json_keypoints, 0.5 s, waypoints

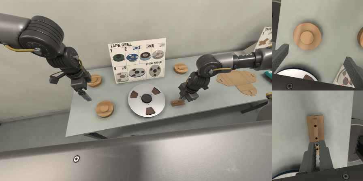R 381 -346 73, 0 0 -100, -97 -23 0, 8. L 422 216 221, 0 0 -100, 99 16 0, 110. Base. Head -6 58. Camera 119 -7 656, 53 -6 -85, -11 -99 0
{"right": {"points": [381.7, -345.4, 192.6, 395.1, -342.3, 72.6, 367.7, -348.8, 72.6]}, "left": {"points": [422.4, 216.2, 341.4, 486.5, 226.0, 221.4, 358.3, 205.7, 221.4]}, "base": [0.0, 0.0, 0.000], "head": [-0.107, 1.012]}

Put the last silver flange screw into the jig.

{"right": {"points": [371.8, -271.6, 199.9, 378.9, -264.4, 79.9, 364.8, -278.7, 79.9]}, "left": {"points": [422.4, 216.3, 341.4, 486.5, 226.1, 221.4, 358.3, 205.8, 221.4]}, "base": [0.2, 0.0, 0.000]}
